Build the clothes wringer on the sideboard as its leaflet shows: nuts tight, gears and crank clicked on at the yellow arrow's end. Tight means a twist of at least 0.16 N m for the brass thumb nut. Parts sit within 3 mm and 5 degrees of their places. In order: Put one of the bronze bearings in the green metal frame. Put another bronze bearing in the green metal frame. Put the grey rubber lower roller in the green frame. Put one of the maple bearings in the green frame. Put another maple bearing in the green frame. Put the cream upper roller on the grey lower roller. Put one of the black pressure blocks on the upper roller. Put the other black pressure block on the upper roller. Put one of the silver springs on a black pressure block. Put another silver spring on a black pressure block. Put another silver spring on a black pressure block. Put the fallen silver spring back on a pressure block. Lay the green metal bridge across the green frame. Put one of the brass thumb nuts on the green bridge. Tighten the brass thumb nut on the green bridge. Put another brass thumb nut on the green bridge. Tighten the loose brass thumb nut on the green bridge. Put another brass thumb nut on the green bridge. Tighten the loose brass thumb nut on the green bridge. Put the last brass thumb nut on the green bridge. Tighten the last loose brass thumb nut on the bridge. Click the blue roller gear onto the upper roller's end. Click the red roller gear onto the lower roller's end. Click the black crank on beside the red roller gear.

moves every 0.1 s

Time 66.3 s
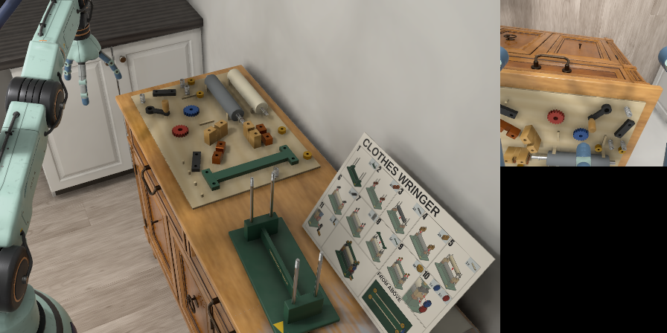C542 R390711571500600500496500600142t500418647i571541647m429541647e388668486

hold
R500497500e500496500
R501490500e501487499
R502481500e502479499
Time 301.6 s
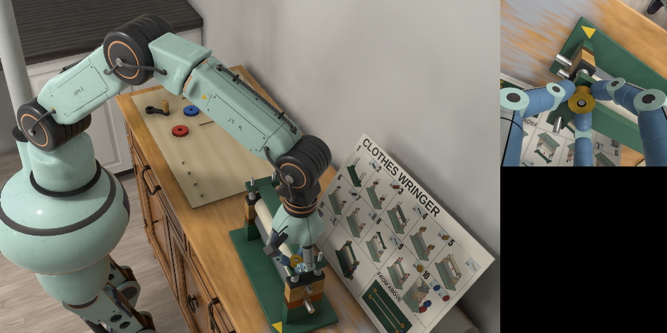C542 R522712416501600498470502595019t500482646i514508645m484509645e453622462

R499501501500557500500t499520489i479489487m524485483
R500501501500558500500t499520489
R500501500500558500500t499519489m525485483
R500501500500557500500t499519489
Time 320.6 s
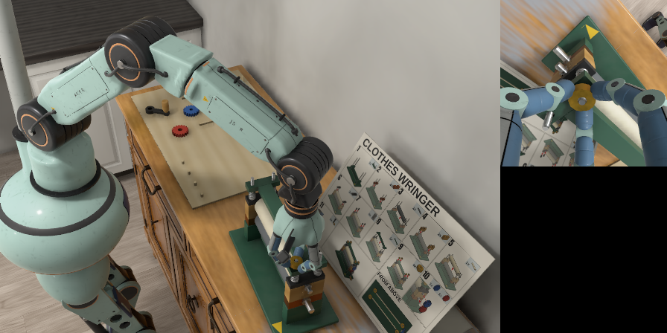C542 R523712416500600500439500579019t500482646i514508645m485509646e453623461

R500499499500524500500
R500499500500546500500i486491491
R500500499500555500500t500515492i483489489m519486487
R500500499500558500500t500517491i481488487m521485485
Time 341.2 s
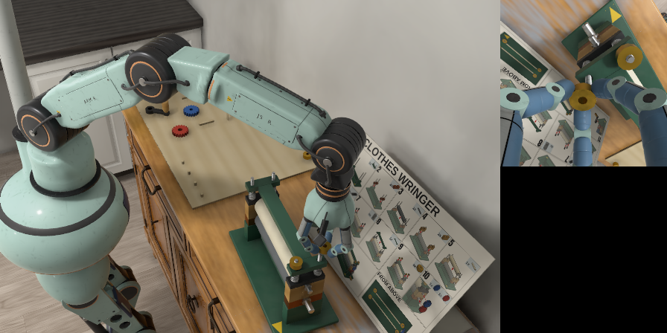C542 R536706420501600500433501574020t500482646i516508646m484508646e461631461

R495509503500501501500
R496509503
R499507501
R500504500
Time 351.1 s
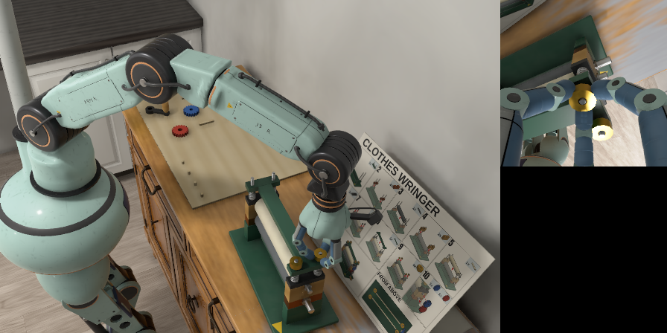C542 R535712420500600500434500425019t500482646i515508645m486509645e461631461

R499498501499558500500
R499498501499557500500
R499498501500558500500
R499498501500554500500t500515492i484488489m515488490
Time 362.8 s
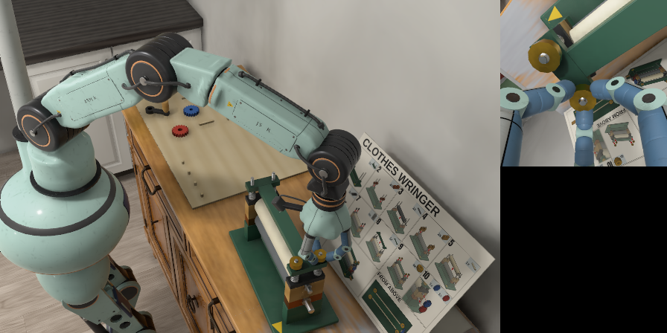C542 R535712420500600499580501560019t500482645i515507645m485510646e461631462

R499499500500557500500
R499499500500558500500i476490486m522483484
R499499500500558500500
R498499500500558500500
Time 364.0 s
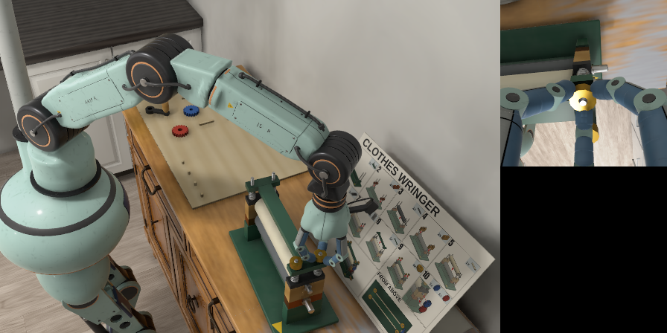C542 R536713420500600500461500408019t500482645i515508645m485509646e461631461

R498499501500557500500i476491485
R498499501500558500500
R498499501500558500500
R499499501500558500500
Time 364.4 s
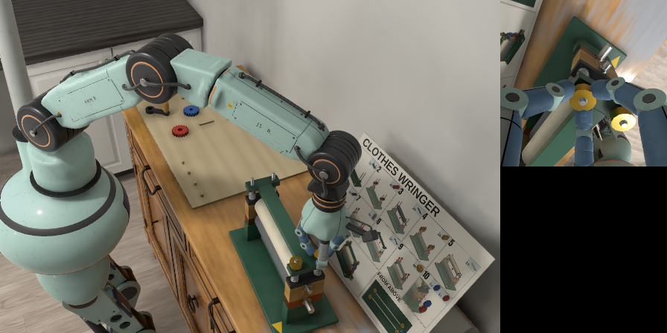C542 R535713420500600500405500469019t500482645i514508645m485509646e461631461

R499499502500554500500t500513494i481493490m517487489
R499499502500535500500t500505498i493498497m506495497
R500499502500511500500t500499500i501501500m499501500
R500499501500480500500t500497500i503502500m497502500
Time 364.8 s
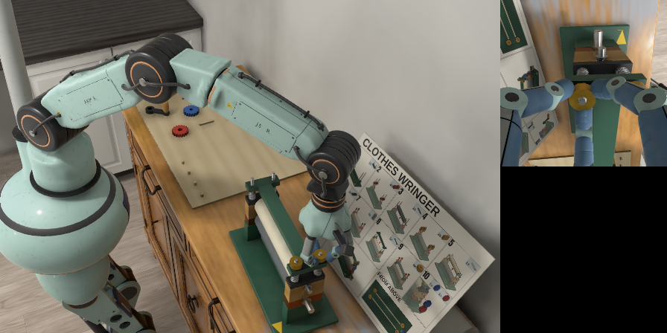C542 R535712420500600500402500521021t500480646i516508646m484509646e461631461

R500499501500454500500t500496500i503502500m496502500
R499500501500443500500
R500500500500441500500t500499500
R500500500500442500500
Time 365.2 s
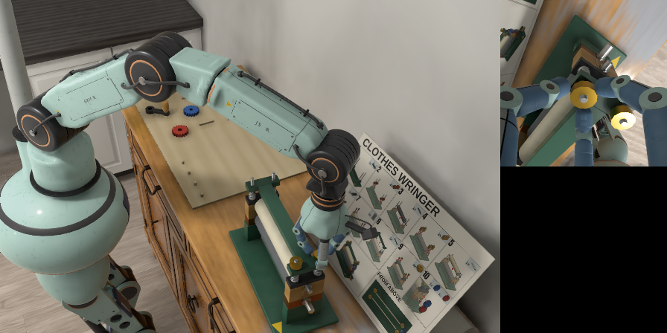C542 R535712420500600500415500447029t500477646i519510646m481511646e461631462

R500500500500442500500
R500500500500441501500t500499500i502502500m498501500
R499500500500441501500
R500500500501441500500
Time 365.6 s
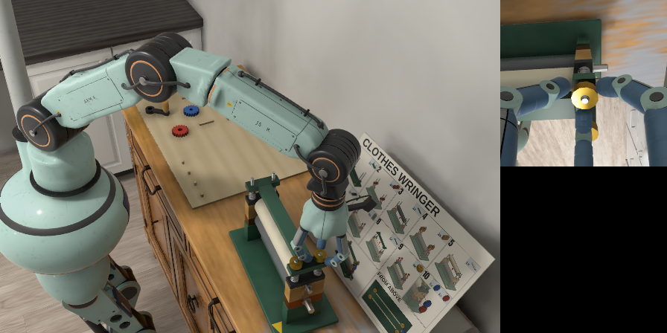C542 R535712420499600499487499401031t500476646i520511646m480512646e461631462

R500500500501441500500t500499500i501501500
R500501500500442500500
R500500500500442500500i501501501
R500500500500441500500t500499501
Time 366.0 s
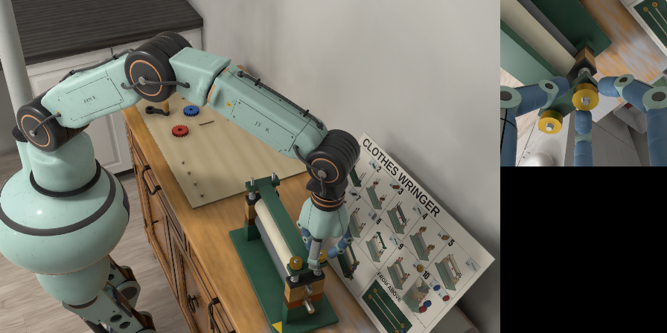C542 R535712420500600500569500428033t500476646i521512646m479512646e461631462

R500500500500442501500
R500500500500441501500
R500500500500442500500m499501501
R500500499500442500500
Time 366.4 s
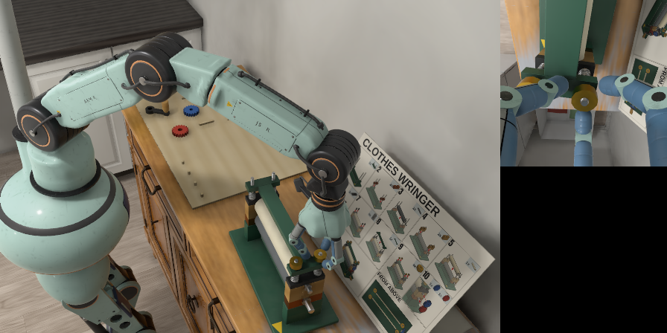C542 R535712420500600499600500508034t500475647i522513647m479512646e461631462

R500500500500442500500
R500500500500441501500
R500500500500442501500
R500500500500441500500
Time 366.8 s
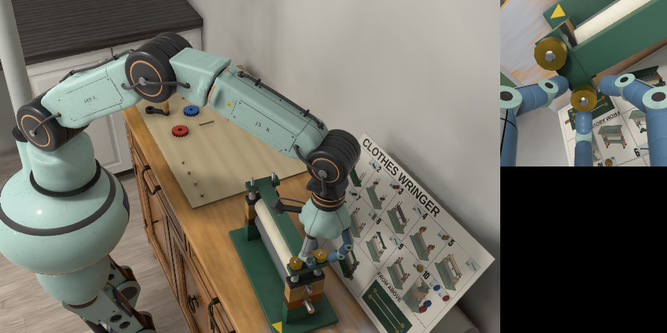C542 R535712420499600499558501582035t500475647i522513647m478513647e461631461

R500500500500441500500
R500500500500442500500
R501500501500441500500
R500500500500442501500
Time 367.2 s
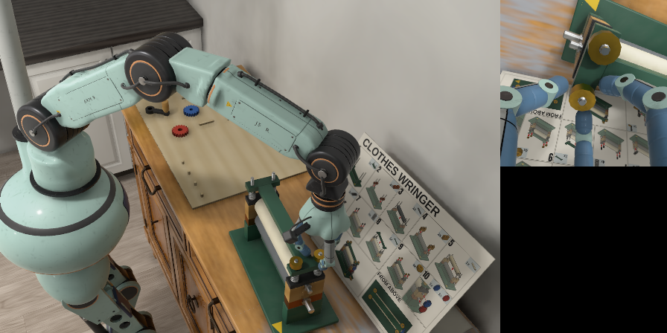C542 R535712420500600500473500596035t500475647i522513647m478513647e461631462

R500500500500445501500t500507500i495497500m506496500
R500500500500467500500t500505499i497498499m503498499
R500500500500492500500t500510496i489493495m512493495
R500500500500503500500t500501500i495497500m505497500
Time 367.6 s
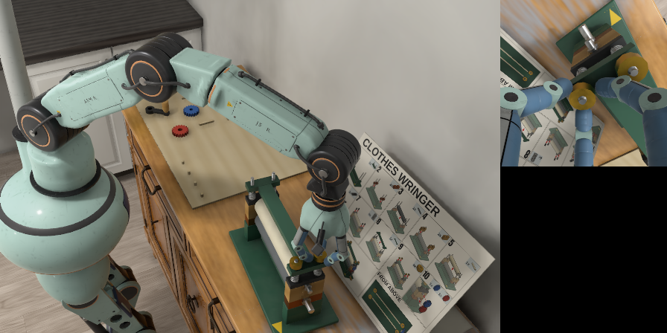C542 R535712420500600499430500571025t500480646i517510646m483510646e461631461

R500500500500508500500t500499500i498498501m500500501
R499500500500526500500t500504499i497498499m504497498
R499501500500544500500t500514494i486492492m515491491
R500500500500552499500t500521489i477488484m523486484
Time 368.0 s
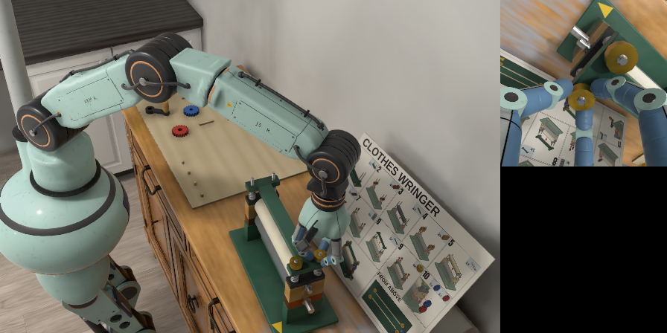C542 R535713420499600500460500592020t500481646i515507645m485510646e461631461

R500500500500554499500t500520489m523485484
R500499500500553500500t500518490
R500499500500553500500i478491486m522484484
R500499500500554500500
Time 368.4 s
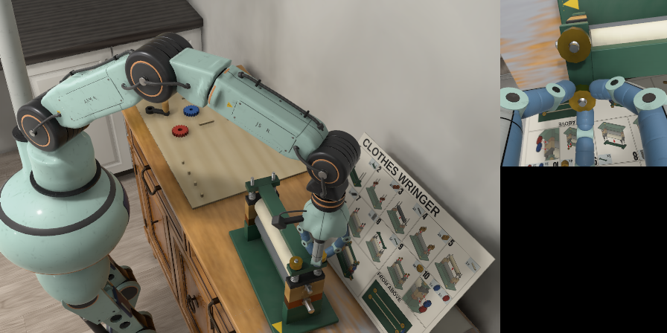C542 R535713420500600500539500592018t500483645i514507645m485510645e461631461

R499499500500554500500m522483484
R500499500500554500500
R500499500500553500500
R499499500500553500500
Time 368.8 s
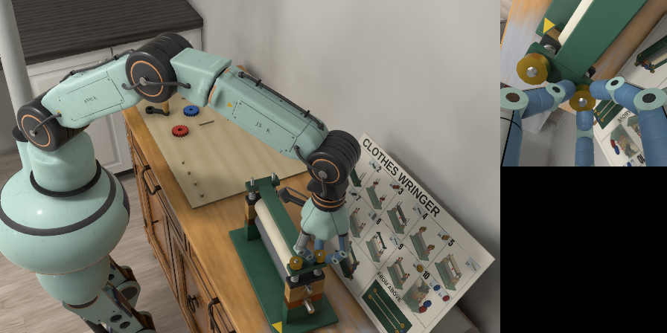C542 R535713421500600500594500535018t500483645i514507645m485510645e461631462

R499499499500553500500
R499499499500553500500i477491486m522482484
R499498498500554500500
R498498497500553500500
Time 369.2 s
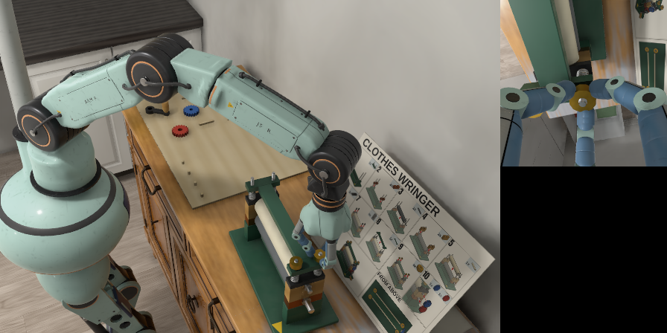C542 R536713420500600500591500457018t500483645i515506645m487511645e461632461

R497498497500551500500t500517491i475494485m519480484
R498498497500532500500i472497485m516479485
R498498498500512500500i470499484m514476485
Ri470499484m512476486
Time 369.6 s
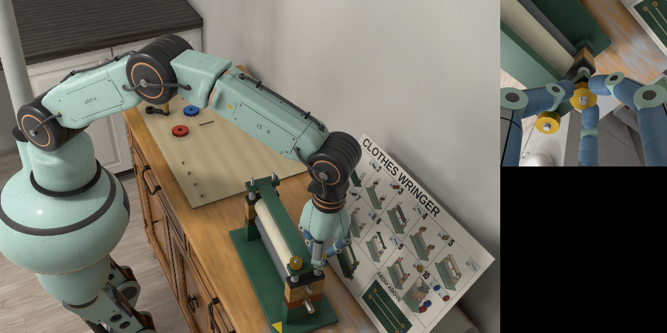C542 R535713420500600500560500420018t500482645i517505645m491513644e461632461

hold
Rt500514494i480492489m511483490
Rt500505498i493498497m504494497
R498499499t500499500i501500500m499501500
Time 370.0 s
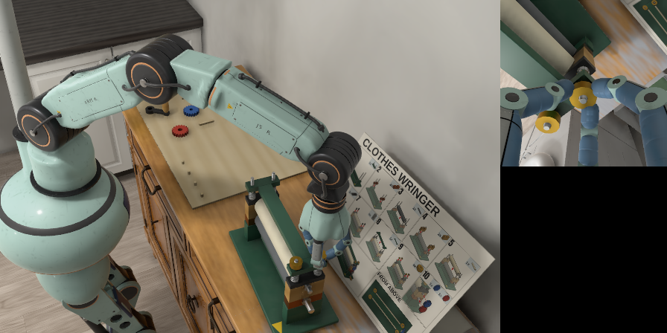C542 R535713420500600500560500420020t500481646i517508646m492513644e461632461

Rt500497500i503501500m497502500
Rt500495500i503502500m495502500
Rt500493500i504504500m489502501
Rt500495500i504505500m489500502
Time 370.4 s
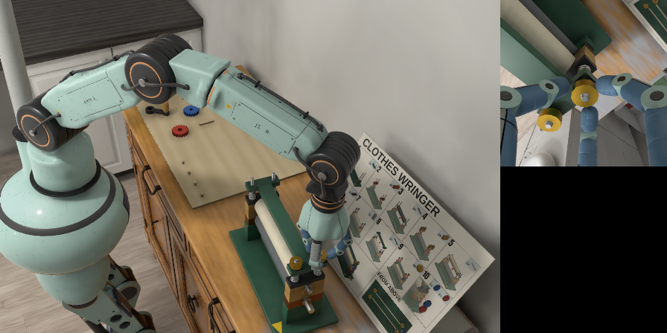C542 R535712419500600500560500420031t500475646i521511646m484515645e461631461

Rt500497501m491499502
Ri501502501
R501499500m497499501
hold
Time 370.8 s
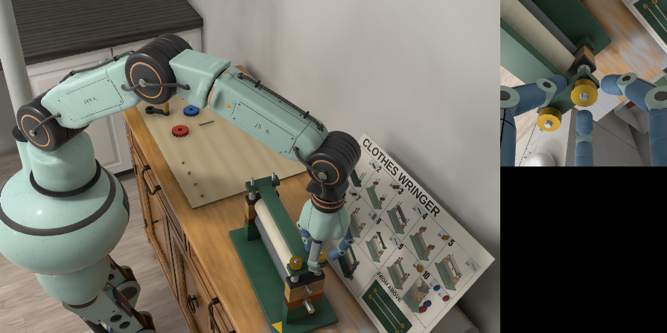C542 R535712419500600500560500420038t500473647i524514647m478514646e461632461

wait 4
R500501499
hold
R500501500
hold
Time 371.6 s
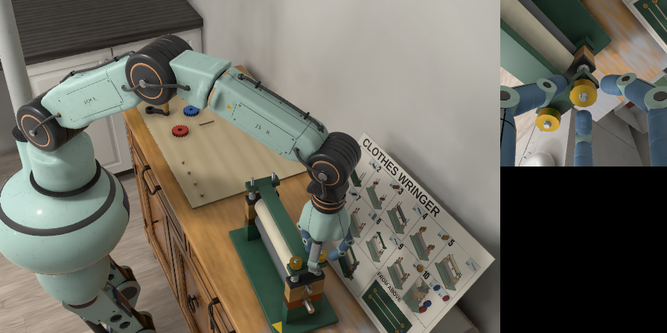C542 R535713419500600500560500420038t500473647i523514647m477513647e461632461

hold
R500501502t500506500i494497500m505497500
R501502503t500512500i489494500m510494500
Rt500513500i489493500m511494500
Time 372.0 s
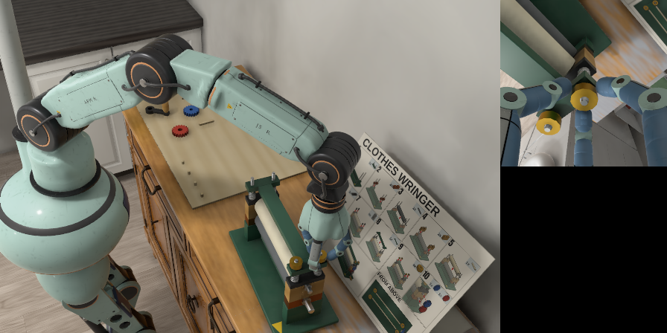C542 R535713420500600500560500420024t500481647i517510647m483510647e461632461

Rt500504499i495497498m505497498
Rt500509495i488492492m511493493
R500501500500502499500t500517490i478487485m520488486
R500499500500513499500t500521488i474485482m525486483
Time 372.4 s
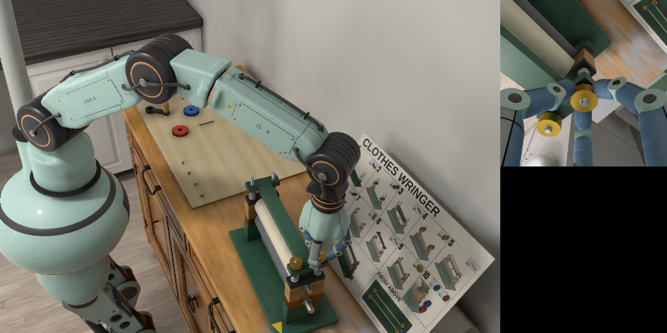C542 R535713420500600500557500418019t500483646i516509646m485508645e461631461

R499499499500526500500
R499498499500532500500m522487485
R499498499500532500500i472489482m519485486
R499498499499533500500m517483486
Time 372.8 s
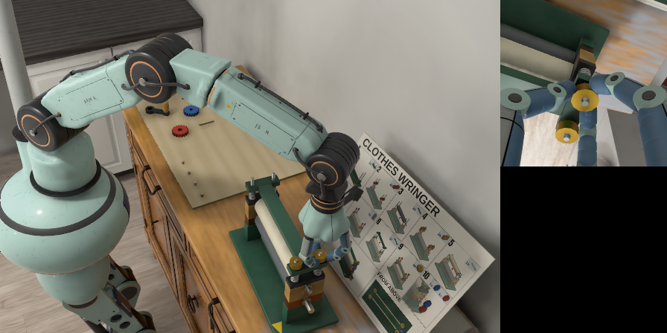C542 R535713420500600500514500401019t500483646i519503646m490512645e461631461

R498498498499530500500i469493482m516481486
R498498498500519500500i468496483m515479486
Ri467499483m513477487
R498498498i466501483m512476487
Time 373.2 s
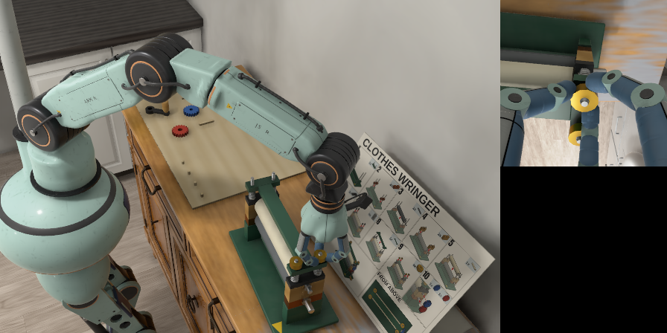C542 R535713420500600500492500400019t500483646i519500645m491514645e461631461

Rt501519490i466502483m512475486
R498498498499502500500t501519490i466503483m512473486
R497498498499509500500
R497498498500516500500t501519489i466504483m511472485
R497498498500512500500t501519489i465505482m511471484
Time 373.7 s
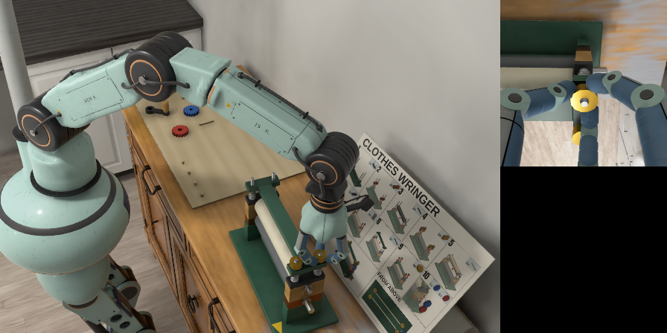C542 R535713420501600500480500402018t500483646i518501645m491513645e460631461

Rt501519489i465506482m511470484
Rt502519489i465507483m511469484
R497498498500502501500t502519489
Rt502520489
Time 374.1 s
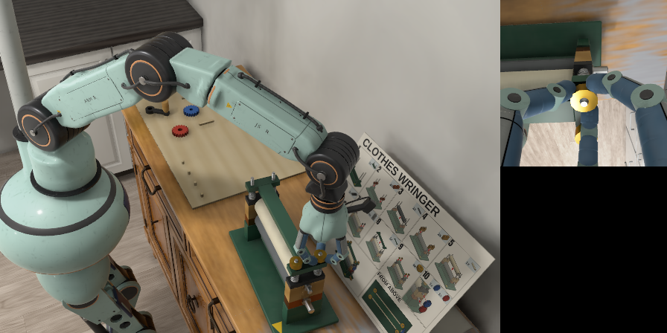C542 R535713420500600500477500403019t500483646i518501645m490513645e461631461

Rt502520490
Rt501515492i472504487m511477488
Rt500505498i492499497m504494497
R496499498t500499500i501501500m499501500
Rt500497500i502502500m497501500
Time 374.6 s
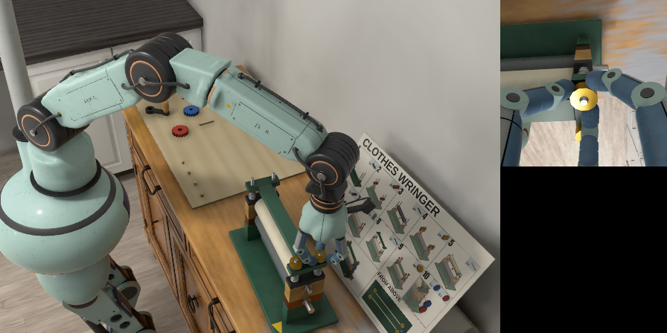C542 R535713420500600500476500403022t500481646i522499646m491513645e461631461

Rt500496499i503505500m494502500
Rt500492499i504510500m487503501
Rt500492500i504511500m485504502
Rt500496501i501510501m483504504
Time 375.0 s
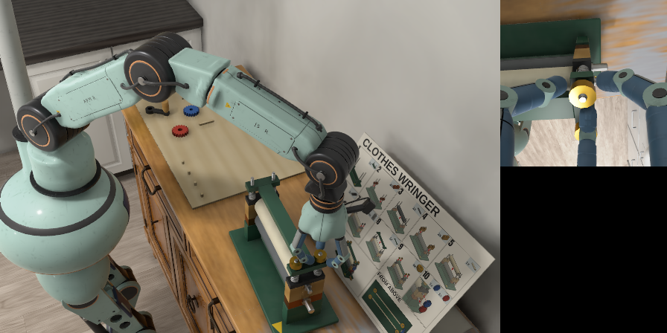C542 R535713420500600500475500403034t500472646i525509646m486513643e460631461

R499501500i499506501m482504504
R498501500m482503504
R498500500m481503504
Rm481503504
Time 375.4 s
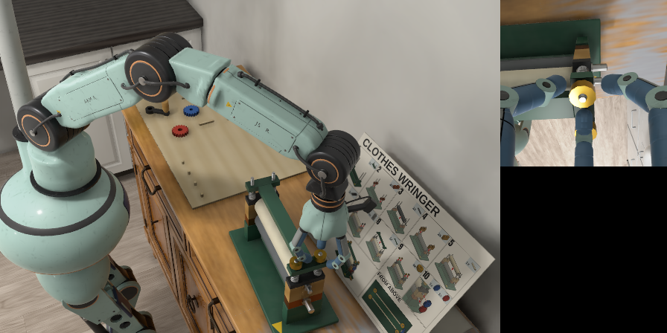C542 R535712420500600500475500403037t500473646i524514647m479512645e460631461

Rm483504504
Rm484504504
Rm484505504
R497501500m484505504
R497494500m484505504
R496486499500499500500m484506504
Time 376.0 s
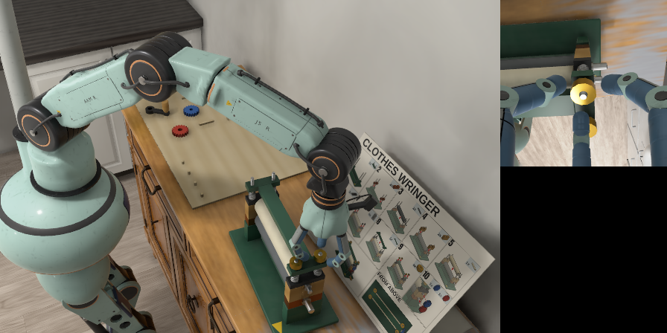C542 R535710420500600500476500403041t500473646i524514647m471512648e460631461

R493485498500493499500
R490489497500485499500m493505501
R486496495500477500500m506499499
R483500493500471500500m512497497
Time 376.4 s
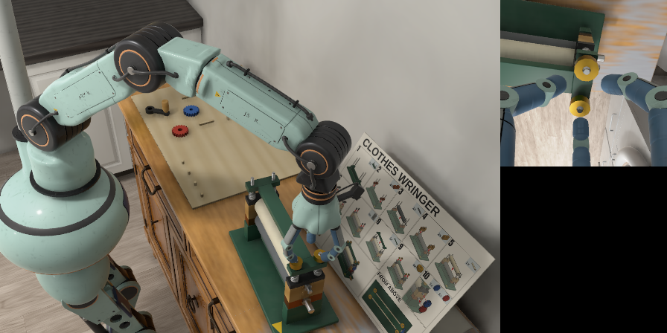C542 R530707418501600500502500400046t500473646i524514647m466517649e457626462

R481502493500469500500m512497497
R482502495500470500500m508498498
R486501496500477501500
R491501497500485501500
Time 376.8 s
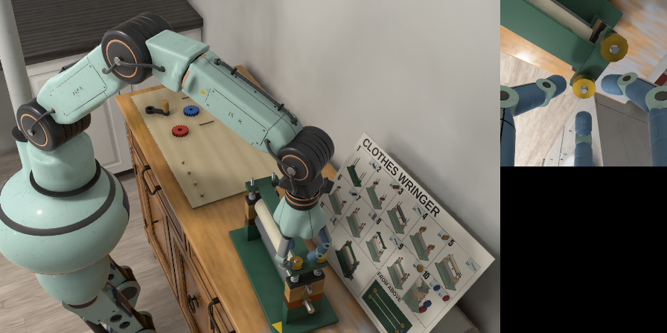C542 R523707416500600500540500408040t500473647i524514647m476514647e452622462

R496501499500492500500
R499500500
hold
hold
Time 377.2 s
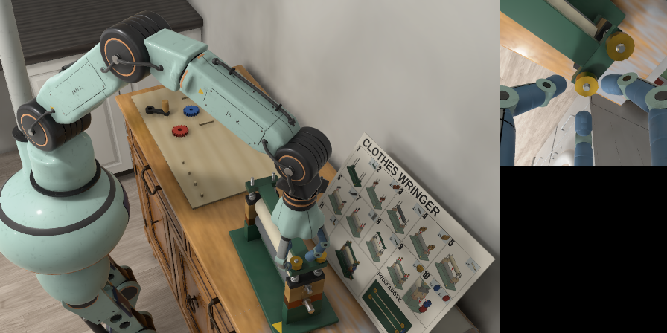C542 R522707416501600500544500410039t500473647i524514647m476514647e452621462

R501507500
R503514500500500501500
R503515500
R501512500t500506500i495497500m505497500
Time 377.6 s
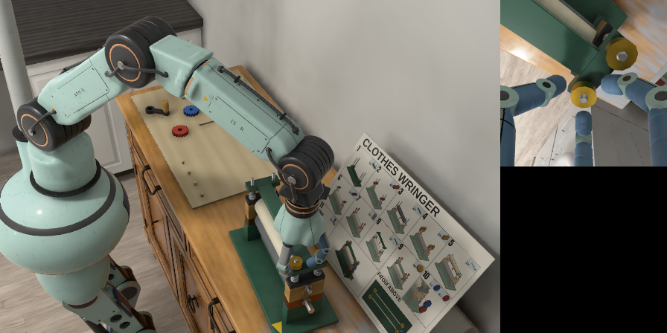C542 R523712416500600500544500410039t500473646i524514647m476514647e453623461

R499507500t500512500i489494500m511494500
Rt500512500i489494500
Rt500503500i497498500m503498500
Rt500506496i492494495m508495495
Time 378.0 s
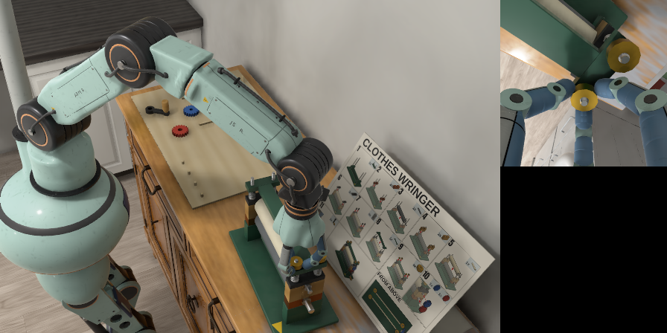C542 R523713416500600500544500410023t500481647i517511647m483510647e453623461

Rt500514492i483488489m518490489
Rt500521488i475484482m525485482
Ri476485484m523486484
Rt500519490
Ri478485485
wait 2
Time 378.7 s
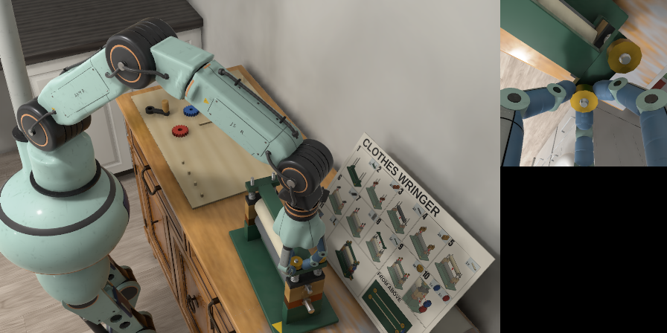C542 R523714416500600500544500410019t500483645i515510645m486509645e454623461

R500500500500503500500
R499499500500514500500
R499499499500525500500m521485485
R499499498500531500500
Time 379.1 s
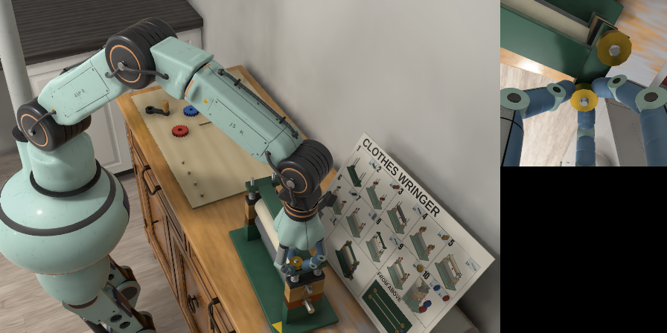C542 R523713416500600500520500402019t500483646i518506645m488510645e454623461

R499499498500533500500i475489485m518483486
R499499499500533500500i472492485m516482487
R500499499500531500500i470494484m514484488
R501500498500520500500i468497483m512484489
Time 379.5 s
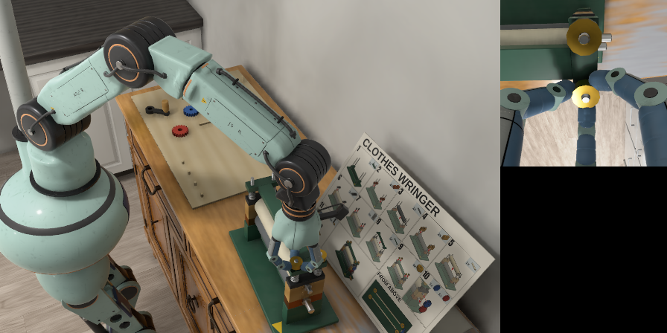C542 R522713416500600501475501403019t500483646i522501646m492509644e453623461

Ri466499483m511483489
Rt501520489i466500483m510481489
Rt501520489i467501484
R498499498499502500500t501520489i469502485m513479488
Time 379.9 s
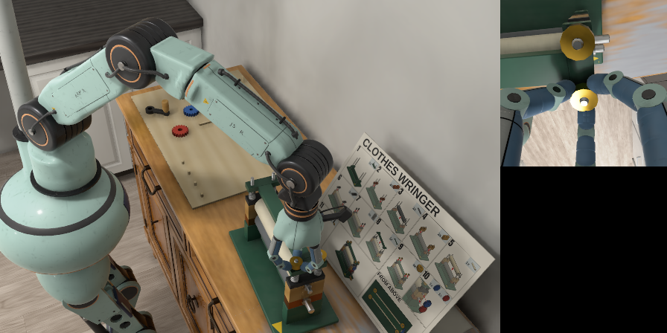C542 R523713416500600501472501404018t500483646i519502645m488510644e453623460

R498499498499509500500
R498500498500515500500t501520488i468503484m513478487
R498500497500512500500
Rt501520489i468505485m512476487
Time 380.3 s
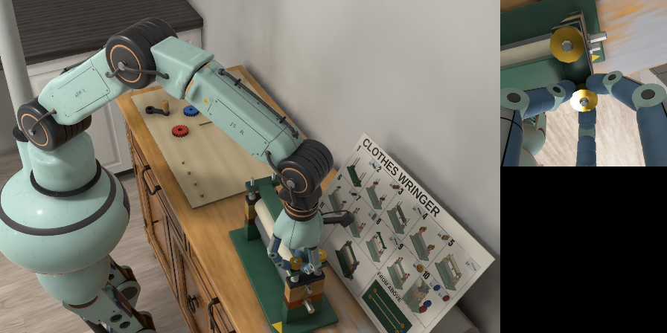C542 R523713416500600501459500409018t500483645i518501645m489511644e454623460

Rt501520489i467506484m512474486
Rt501520490i467507485
Rt501515492i474504488m512481489
Rt500505498i492500498m504494498
Rt500499500i501500500m499501500
Rt500497500i502502500m497502500
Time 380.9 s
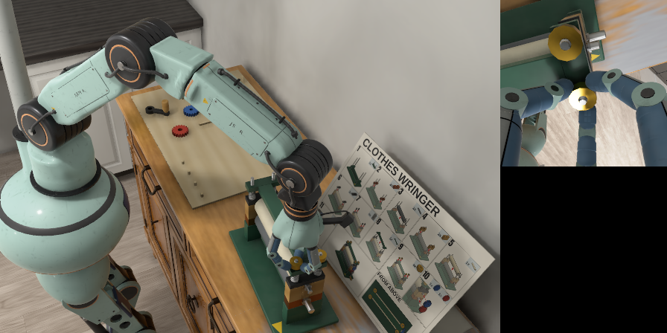C542 R522713415500600500458500409022t500480646i521499645m489511644e453623460

Rt500496499i503505500m495503500
Rt500494499i505508500m491503501
Rt500494500i505509501m491501502
Rt500495501i501509502
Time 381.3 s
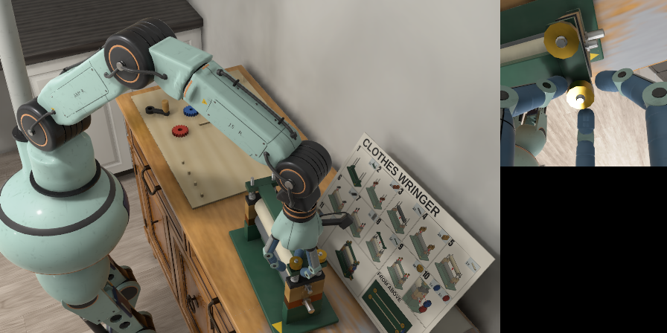C542 R522713415500600500458500409036t500473646i525508646m480514646e453623460

Rt500499501i499506501m496500501
R500499501
Ri499501500m498500500
R500499500i499501500
hold
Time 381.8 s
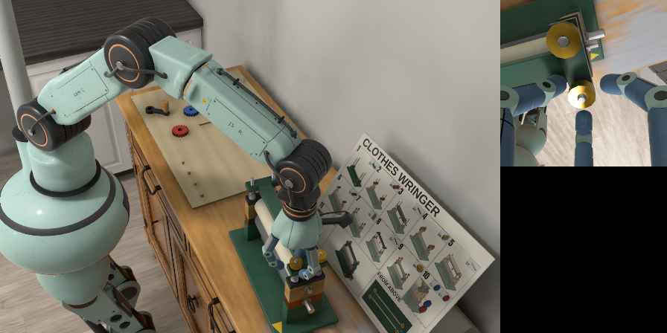C542 R522713415500600500458500409038t500473647i524513647m477513646e453623460

hold
hold
R500487501
R499474502
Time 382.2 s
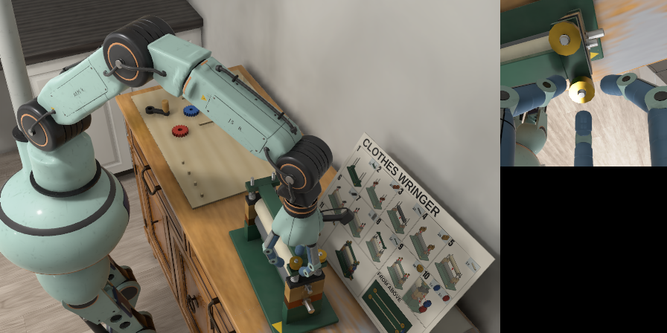C542 R522709415500600500458500409038t500473647i523513647m477513646e453622461

R499473510500497500500
R500481520500492500500
R503492536500486500500
R503500550500481500500
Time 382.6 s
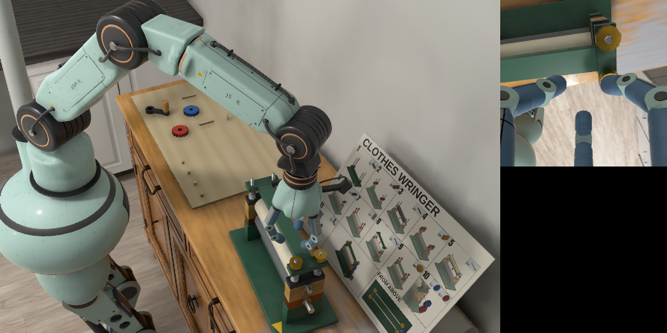C542 R523703427500600500473500404038t500473647i523514647m477513646e450617467

R502505560500477501500
R501506563501477500500
R501507564501476500500
R500508563500476500500
